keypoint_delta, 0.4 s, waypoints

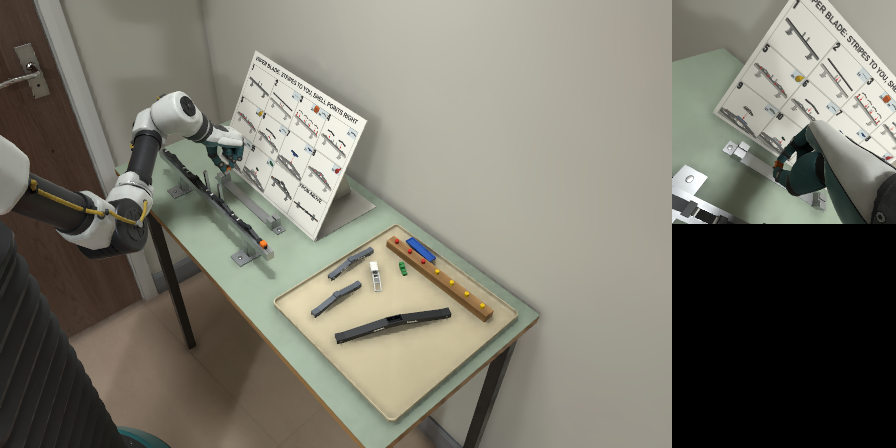R -263 824 1091, 0 100 0, 77 0 64, 0, tips 15 36 124, 16 56 125, 7 45 63, -10 43 56, -21 40 52. Base. Camera 916, 0 68 73, 100 0 0

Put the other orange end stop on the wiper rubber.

R503500497499500502499500502t501511497i501489496m500499501r500500499l500501500 B512512505
